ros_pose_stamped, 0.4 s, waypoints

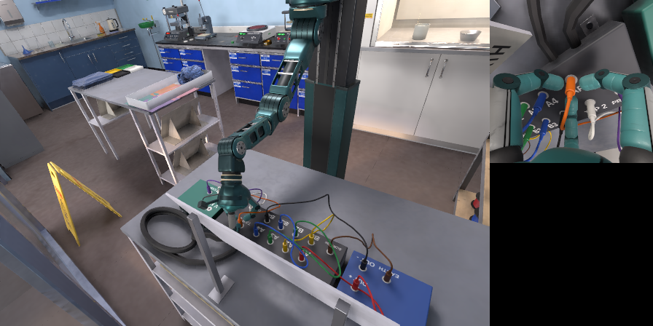R 672 208 889, 0 5 -100, -80 -59 -3, 25, tips 0 -20 137, 18 10 137, -18 10 137. Base. Camera 939 643 1503, -47 -64 -60, -74 66 -12
pose: {position: {x: 0.6719, y: 0.2076, z: 0.8894}, orientation: {x: -0.893, y: 0.450, z: 0.012, w: 0.023}}
gripper: {position: 0.0246}
thumb: {thumb_x: 0.0000, thumb_y: -0.0204, thumb_z: 0.1367}
index: {index_x: 0.0180, index_y: 0.0104, index_z: 0.1366}
middle: {middle_x: -0.0178, middle_y: 0.0103, middle_z: 0.1365}
base: {forward: 0.0000, left: 0.0000, turn_left: 0.000}

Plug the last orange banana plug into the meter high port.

pose: {position: {x: 0.6624, y: 0.1919, z: 0.9588}, orientation: {x: -0.895, y: 0.446, z: 0.004, w: 0.018}}
gripper: {position: 0.0247}
thumb: {thumb_x: 0.0000, thumb_y: -0.0202, thumb_z: 0.1366}
index: {index_x: 0.0189, index_y: 0.0107, index_z: 0.1366}
middle: {middle_x: -0.0179, middle_y: 0.0097, middle_z: 0.1364}
